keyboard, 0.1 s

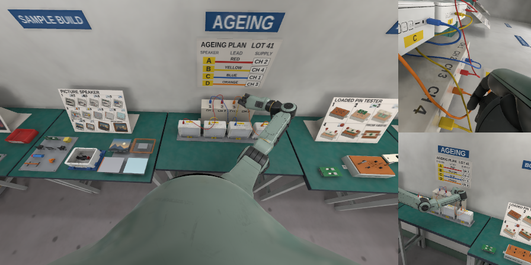R 313 583 674, -2 43 90, -99 -10 3, 28, tips 22 24 129, 22 90 130, 8 52 90, -13 49 80. Base. Camera 1575, 0 82 58, 100 0 0

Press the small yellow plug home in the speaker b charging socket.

> a3 r6 s14 x1
